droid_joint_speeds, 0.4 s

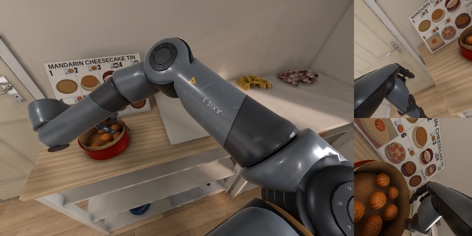R joints 109 16 -107 80 81 -100 100, 596 -4 108, -16 -50 -85, 87 -47 11, 25, tips 17 16 124, 26 71 124, 6 45 63, -14 43 57. L joints 14 91 -10 119 71 -62 38, 562 381 153, 0 0 -100, -100 0 0, 66, tips 17 11 123, 28 -100 125, 6 -44 75, -13 -40 67. Torso joints 637. Base. Head -28 43. Camera 124 -38 517, 65 -34 -68, -47 -88 0

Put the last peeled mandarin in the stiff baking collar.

[0.16, 0.77, -0.03, 0.65, -0.07, 0.18, 0.06, 0.77, 0.000, 0.006, 0.000, 0.001, 0.008, -0.002, 0.000, -0.004, 0.022, 0.000, -0.004, 0.016, 0.00, 0.00, 0.00, 0.00, 0.01, 0.00, -0.01, 0.31, 0.000, 0.000, 0.000, 0.000, 0.000, 0.000, 0.000, 0.000, 0.000, 0.000, 0.000, 0.000, -0.004, 0.000, 0.000, 0.000, 0.00, 0.00]
